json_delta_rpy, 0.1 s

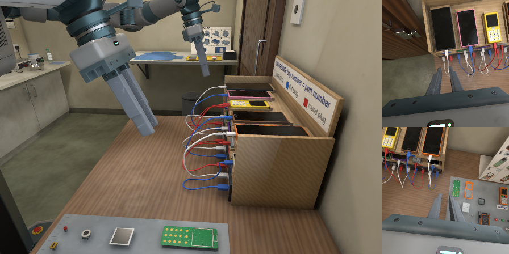R 515 -312 221, 40 -11 -91, -26 -97 0, 23. L 733 112 215, 26 -7 -96, -26 -97 0, 23. Camera 524 -717 416, 16 88 -45, 98 -18 0

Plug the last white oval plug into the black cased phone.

{"right": {"position": {"x": 0.0, "y": 0.1, "z": 0.0}}, "left": {"position": {"x": 0.0, "y": 0.5, "z": 0.0}}}
